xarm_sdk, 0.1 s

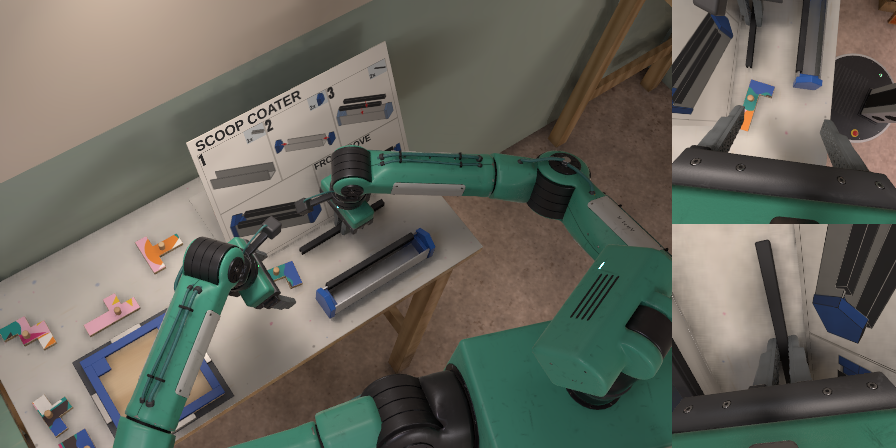R 542 200 14, 0 0 -100, 93 37 0, 11. L 401 368 144, 15 -47 -87, -95 -31 0, 90. Base. Camera -168 481 1498, 43 -16 -89, -23 -97 6
right.set_servo_cartesian([542.2, 200.3, 13.6, -180.0, -0.1, 111.7])
right.set_gripper_position(88)
left.set_servo_cartesian([400.8, 368.4, 143.7, 179.8, -29.7, -72.0])
left.set_gripper_position(692)
base.move(0.0, 0.0, 0.0)

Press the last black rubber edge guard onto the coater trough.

right.set_servo_cartesian([542.0, 200.6, 15.5, -180.0, 0.0, 111.7])
right.set_gripper_position(3)
